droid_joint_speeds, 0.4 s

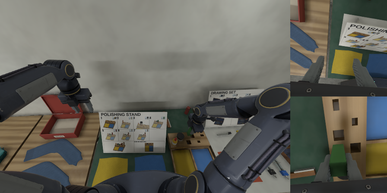R joints 27 28 8 114 -39 37 -78, 392 -337 130, 1 0 -100, -100 2 -1, 26. L joints -10 8 -6 95 -20 79 8, 410 266 383, 0 0 -100, 0 -100 0, 55. Torso joints 596. Base. Camera 54 -6 812, 70 -5 -71, -7 -100 0

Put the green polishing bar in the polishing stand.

[0.01, -0.09, -0.13, 0.35, -0.18, -0.28, 0.15, 0.82, 0.00, 0.00, 0.00, 0.00, 0.00, 0.00, 0.00, 0.50, 0.000, 0.000, 0.000, 0.000]
